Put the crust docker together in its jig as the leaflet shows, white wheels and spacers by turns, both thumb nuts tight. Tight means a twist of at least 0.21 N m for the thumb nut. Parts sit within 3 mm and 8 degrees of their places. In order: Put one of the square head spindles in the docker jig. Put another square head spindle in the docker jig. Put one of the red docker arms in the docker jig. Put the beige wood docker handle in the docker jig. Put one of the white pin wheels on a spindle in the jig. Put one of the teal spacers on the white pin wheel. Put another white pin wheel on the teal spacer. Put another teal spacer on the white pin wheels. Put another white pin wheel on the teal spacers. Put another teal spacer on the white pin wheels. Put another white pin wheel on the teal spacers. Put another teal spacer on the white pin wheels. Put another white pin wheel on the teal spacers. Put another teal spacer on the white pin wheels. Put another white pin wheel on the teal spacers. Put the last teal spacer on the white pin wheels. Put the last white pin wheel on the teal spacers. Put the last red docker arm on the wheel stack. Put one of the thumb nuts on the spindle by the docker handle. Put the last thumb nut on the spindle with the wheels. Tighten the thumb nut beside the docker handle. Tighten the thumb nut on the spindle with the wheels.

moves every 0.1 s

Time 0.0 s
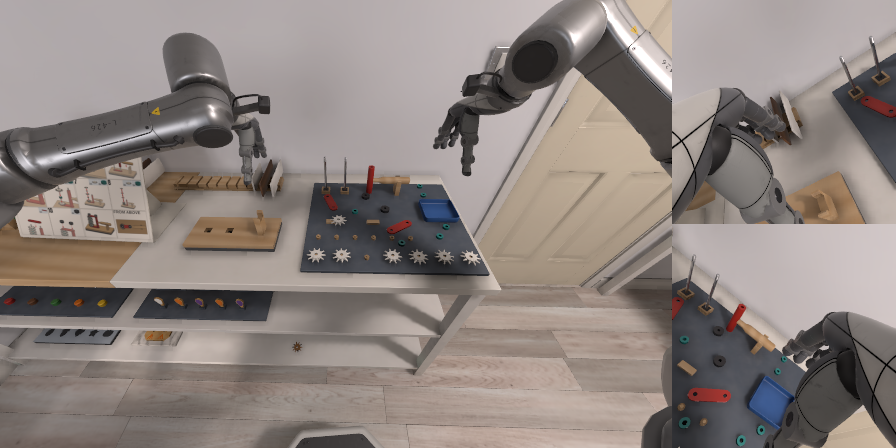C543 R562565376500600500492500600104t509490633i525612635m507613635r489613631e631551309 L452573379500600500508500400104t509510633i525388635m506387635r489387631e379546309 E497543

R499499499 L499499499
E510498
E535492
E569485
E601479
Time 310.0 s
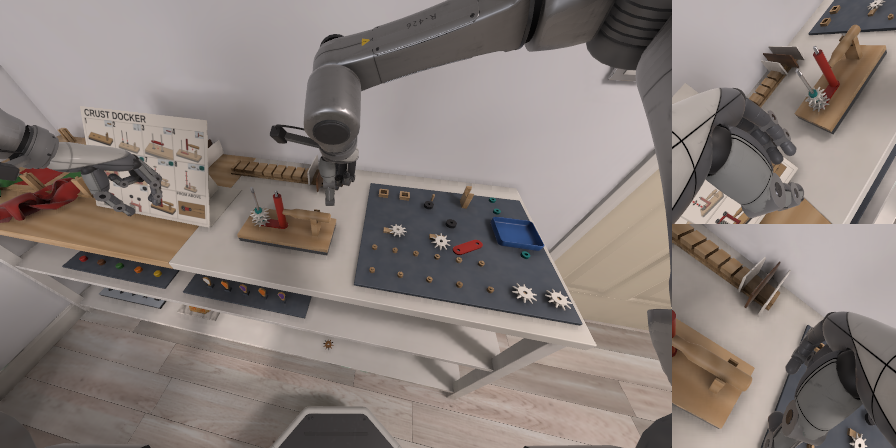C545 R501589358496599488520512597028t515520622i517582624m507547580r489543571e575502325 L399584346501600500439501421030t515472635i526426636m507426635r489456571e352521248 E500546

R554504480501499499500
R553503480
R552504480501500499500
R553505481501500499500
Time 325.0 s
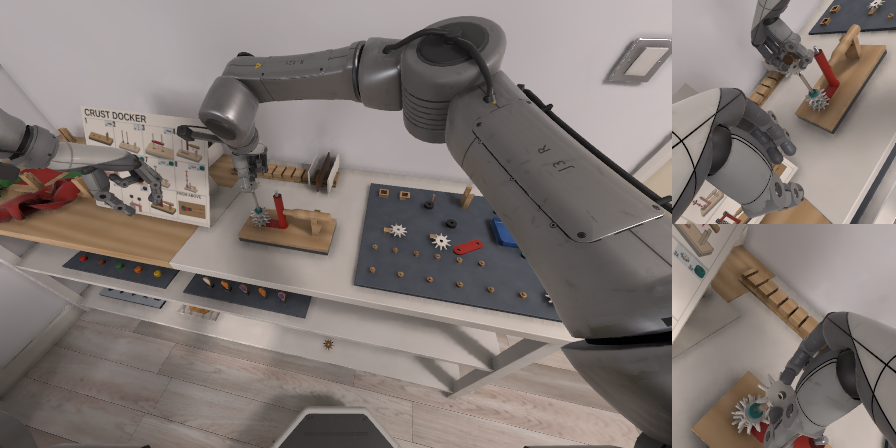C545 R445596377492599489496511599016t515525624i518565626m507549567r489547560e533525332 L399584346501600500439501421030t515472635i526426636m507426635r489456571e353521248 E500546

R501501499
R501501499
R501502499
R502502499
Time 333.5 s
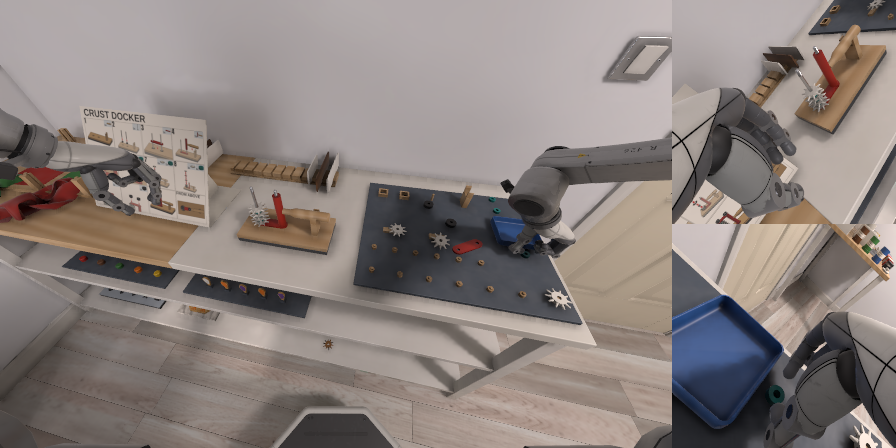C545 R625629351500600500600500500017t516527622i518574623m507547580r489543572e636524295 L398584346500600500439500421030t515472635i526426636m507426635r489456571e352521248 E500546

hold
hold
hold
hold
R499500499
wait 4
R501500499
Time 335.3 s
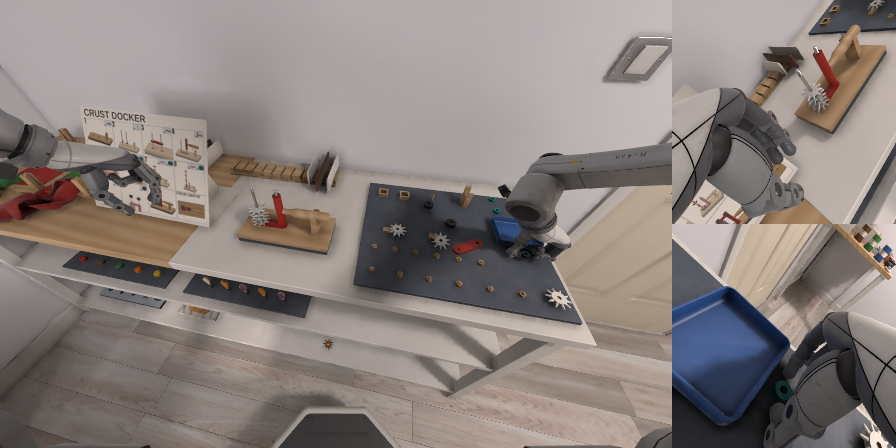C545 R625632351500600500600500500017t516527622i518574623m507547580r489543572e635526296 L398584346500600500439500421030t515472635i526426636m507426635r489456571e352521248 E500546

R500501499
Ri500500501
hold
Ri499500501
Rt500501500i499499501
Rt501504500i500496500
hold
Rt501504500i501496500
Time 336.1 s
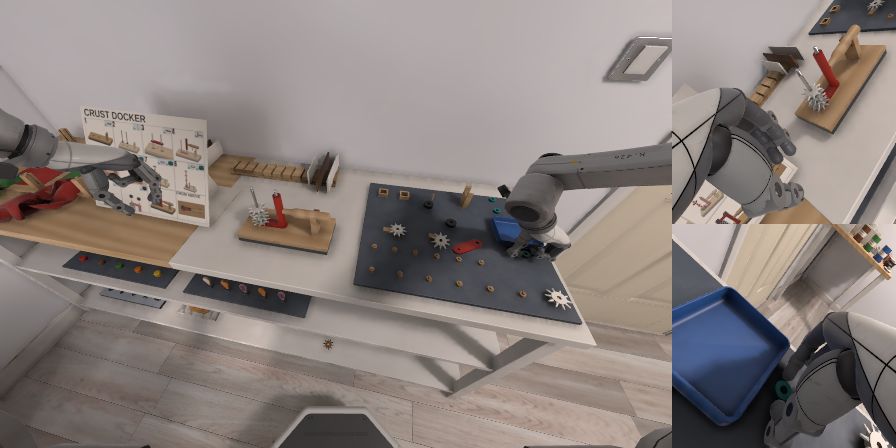C545 R626632351501600500600499500012t516531622i518571623m507547580r489543572e635526296 L398584346500600500439500421030t515472635i526426636m507426635r489456571e352521248 E500546

Rt501504500i501496500
Rt501504500
Rt501504500i500496501
Rt501504500i500497501
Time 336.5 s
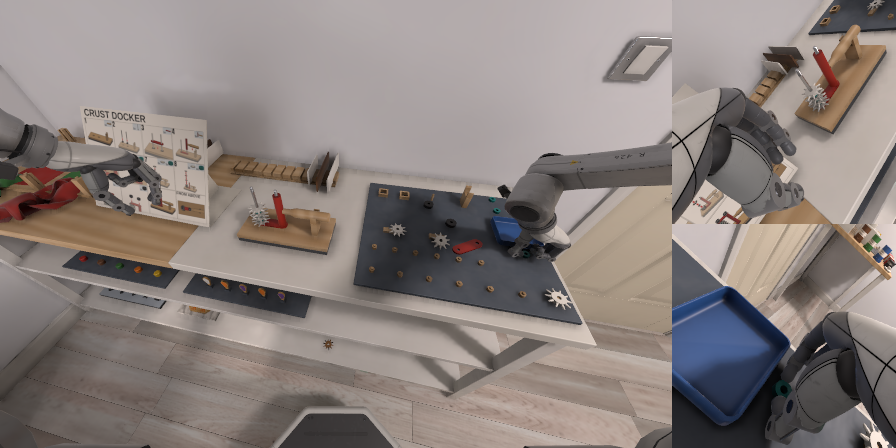C545 R626632351501600500600499500007t517535622i518568623m507547580r489543572e635526296 L398584346501600500439500421030t515472635i526426636m507426635r489456571e352521248 E500546

Rt500501500i499500500
Rt500503499i500497499m500500498r500501498
Rt500505498i500496498m500500496r500500497
Rt500505498r500500497
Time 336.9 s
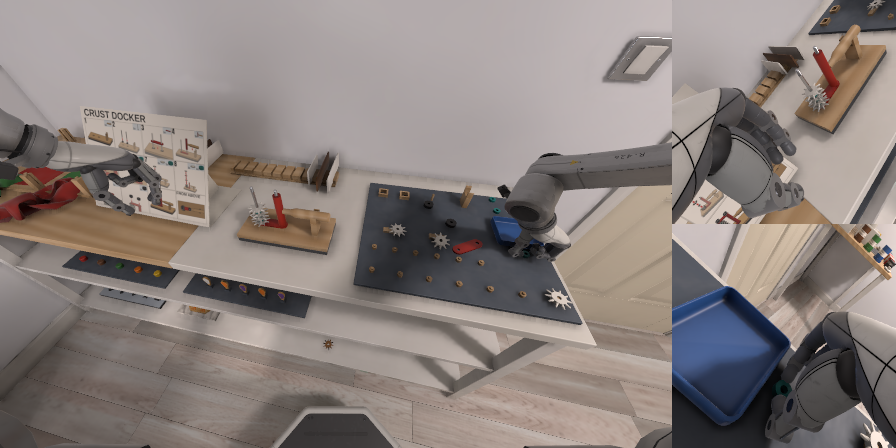C545 R625632351501600500600499500006t517536622i518568623m507547577r489543570e635526296 L398584346500600500439500421030t515472635i526426636m507426635r489456571e352521248 E500546

Rt500505499i501495499m500500497r500500497
Rt500505499m500500497r500500497
Rt500505499m500500497r500500497
Rt500505499m500500497r500500497
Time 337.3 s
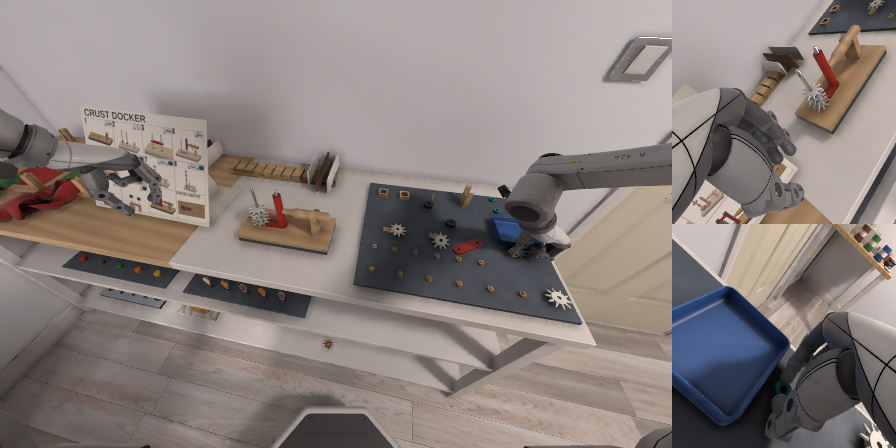C545 R625632351500600500600500500005t517536622i519567623m507547574r489543566e635526296 L398584346501600500439500421030t515472635i526426636m507426635r489456571e352521248 E500546

Rt500505499m500500497r500501497
hold
Rt500505499i501495499m500500497r500501497
hold
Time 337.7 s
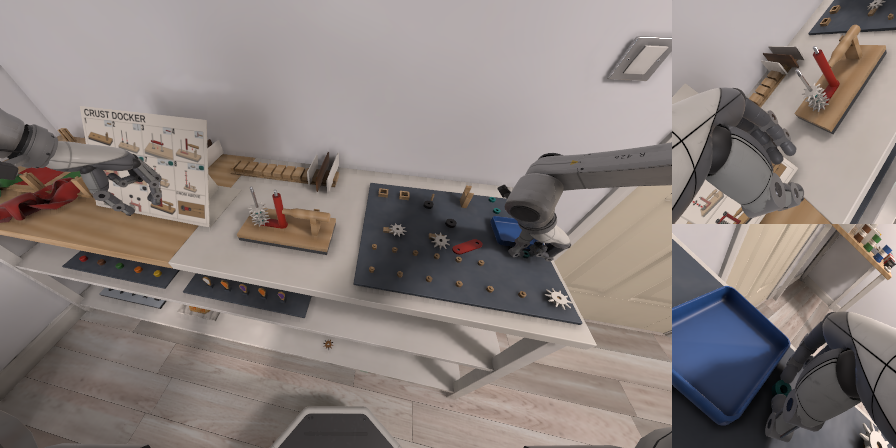C545 R625632351500600500600500500005t517536622i519567623m507547570r489544562e635526296 L398584346501600500439500421030t515472635i526426636m507426635r489456571e352521248 E500546

hold
R500500499t500505498m500501498r500501498
hold
R501499499
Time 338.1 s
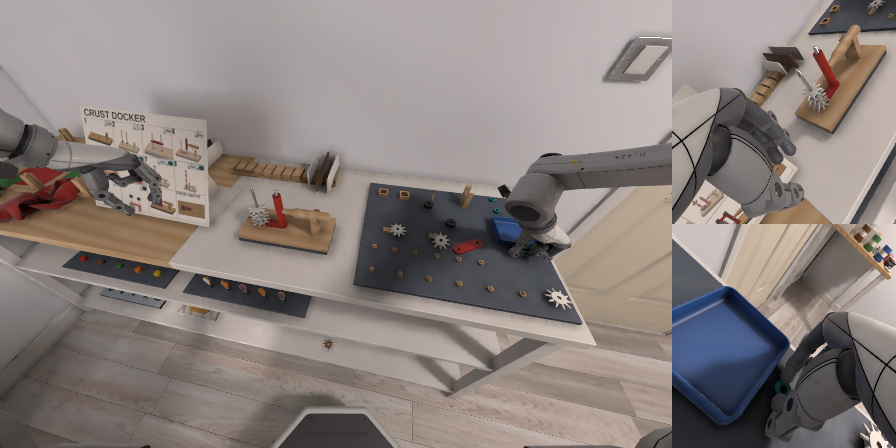C545 R625632351500600500600500500005t517536622i519567623m507548568r489545560e635526296 L398584346500600500439500421030t515472635i526426636m507426635r489456571e352521248 E500546

hold
R500498499
hold
R500497499t500505499i500494498m500501500r500501500
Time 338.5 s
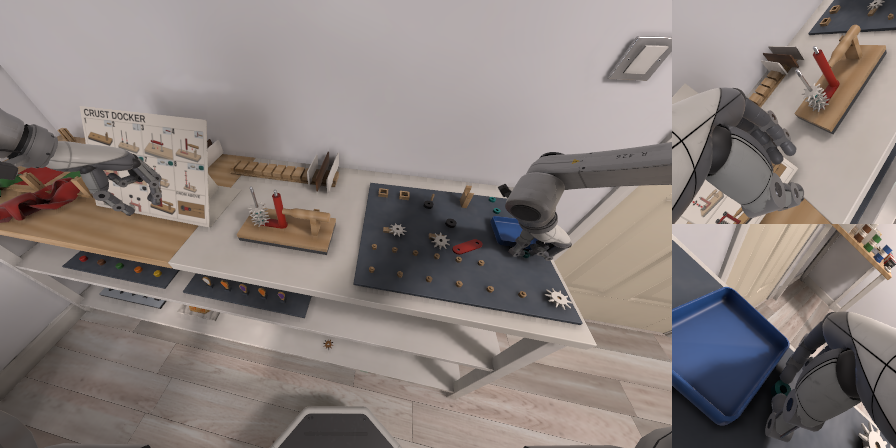C545 R625632351500600500600500500005t517536622i519567624m507548568r489546560e635525296 L398584346500600500439500421030t515472635i526426636m507426635r489456571e352521248 E500546

hold
R500497499
R500497499
R500496499t500506498
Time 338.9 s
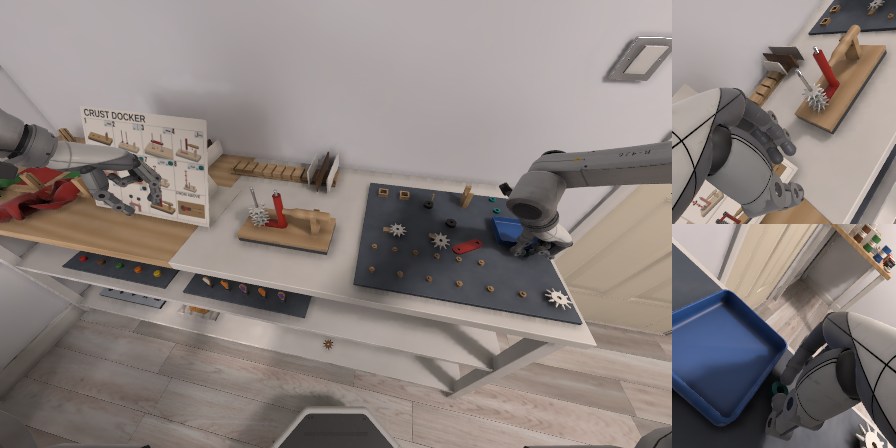C545 R625631351500600500600500500004t517537622i519565623m507549568r489546560e636525295 L398584346500600500439500421030t515472635i526426636m507426635r489456571e352521248 E500546

R501496499
R501496499t500506498i501495498m500500501r500500501
R500495499t500506499
R500495499t500505499
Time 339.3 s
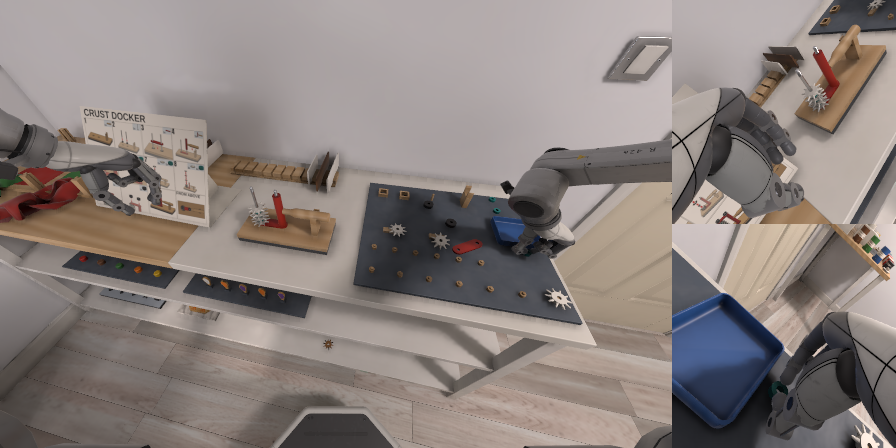C545 R625629351500600500600500500004t518538622i519565623m507549568r489546561e636524294 L398584346500600500439500421030t515472635i526426636m507426635r489456571e352521248 E500546

R500495499t500505499
Rt500505498m500500499r500500499
Rt500506498i501494498
Rt500506498
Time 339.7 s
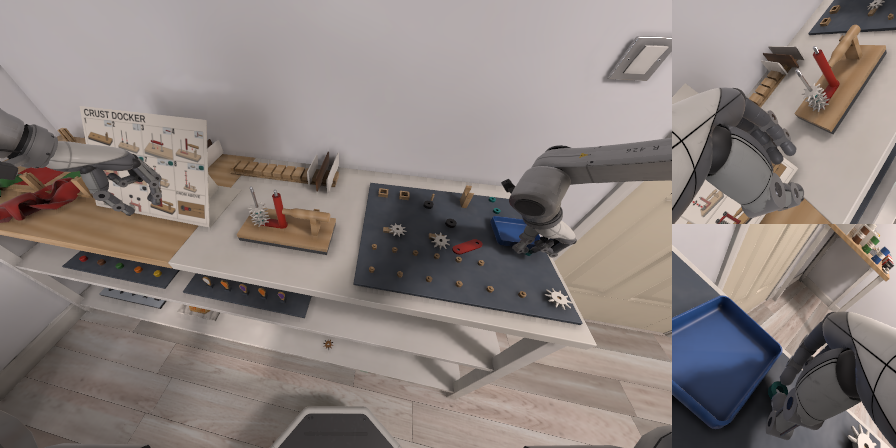C545 R625628351500600500600500500004t518538622i519565623m507549568r489546560e636524294 L398584346500600500439500421030t515472635i526426636m507426635r489456571e352521248 E500546

Rt500506498
R500499499t500506498
Rt500506498
Rt500506498
Rt499506498
Rt499506498
Rt499506498
Rt499506498
Rt499506498
Rt499506498
Rt499506498
Rt499506498
Rt499506498
Rt499506498
Rt499506498
Rt499506498
Rt499506498
Rt499506498
Rt499506498
Rt499506498
Rt499506498
Rt499506498
Rt499506498
Rt499506498
Rt499506498
Rt499506498
Rt499506498
R499496499t499506498
R498492500t499506498
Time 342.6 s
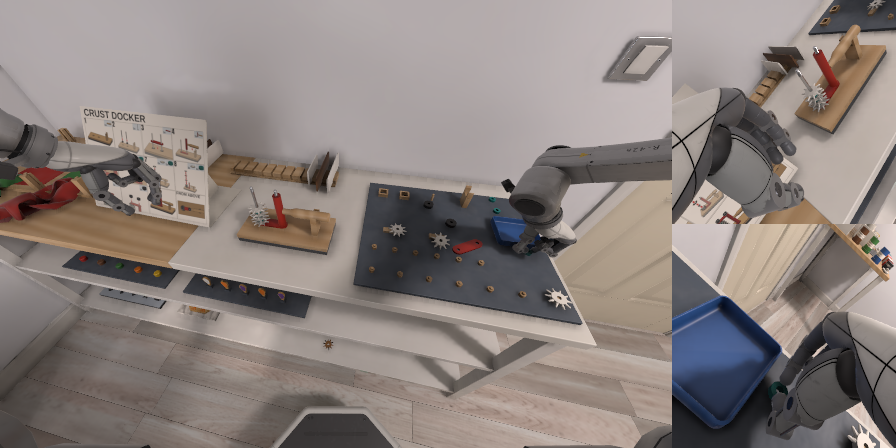C545 R625628351500600500600500500003t518538622i519565624m507549568r489546560e636524294 L398584346500600500439500421030t515472635i526426636m507426635r489456571e352521248 E500546

R497486500t499506498
R496481499t499506498
R494475500t498506498
R492470501t498506498e497486497
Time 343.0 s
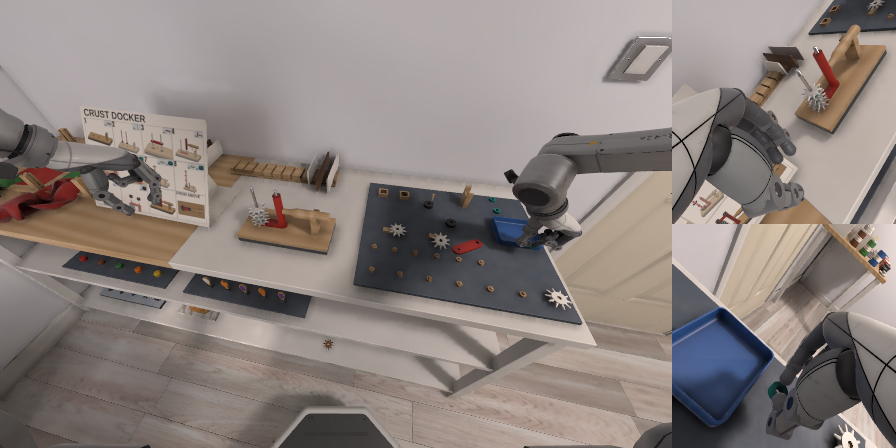C545 R623620351500600500600500500003t518538622i519565624m507549567r489546560e637521291 L398584346500600500439500421030t515472635i526426636m507426635r489456571e352521248 E500546

R489464501t498506498i501493497
R486459501t498506498
R480456502t498506498
R474457503t498506498i501494497
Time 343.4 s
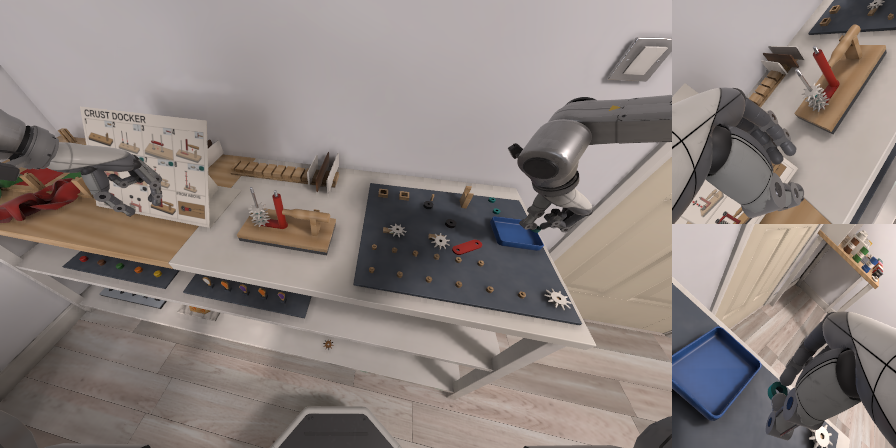C545 R617604352500600500600500500004t517537623i519565623m507549567r489546560e636514289 L398584346500600500439500421030t515472635i526426636m507426635r489456571e352521248 E500546

R466462504t498506498
R460468506499499500500t498506498e480484517
R461477506500493500500t498506498
R463485505501487500500t498506498
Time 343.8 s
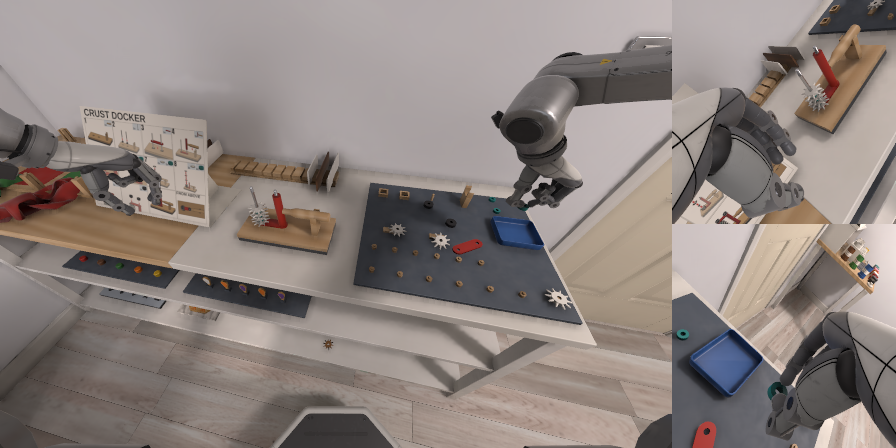C545 R602590354501600500600499504004t517537623i519565623m507549567r489546560e629507293 L398584346500600500439500421030t515472635i526426636m507426635r489456571e352521248 E500546

R461491505501484500500t498506498i501495498
R456494505501484500500t499504499i501497499m500499502r500500502
R451497506500485500500t499504498m500499503r500499503e474491524
R449498507500486500500t499504499i500498499m500499504r500499504
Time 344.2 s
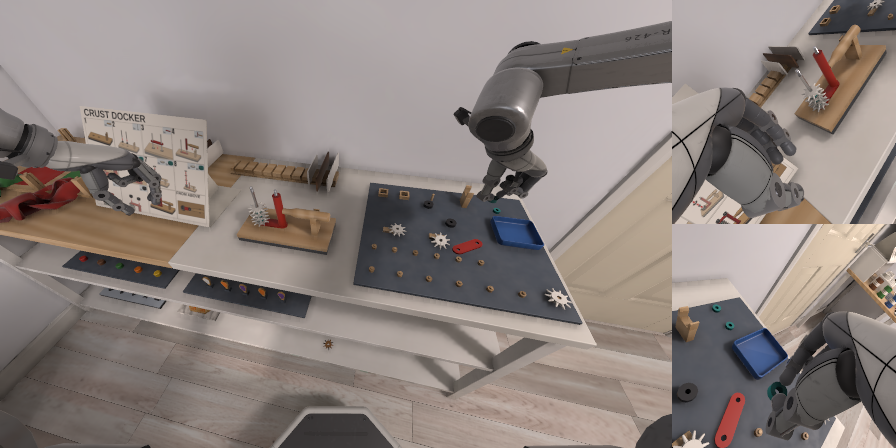C545 R584588357501600502597499526003t517537623i519565623m507548569r489546562e621504300 L398584346500600500439500421030t515472635i526426636m507426635r489456571e352521248 E500546

R449499507501487500500t499503499m500499503r500499503
R449499506501487501500t499503499m500500503
R449499506501487501500t499503499m500500502
R449499507501487501500t499503499e465496523
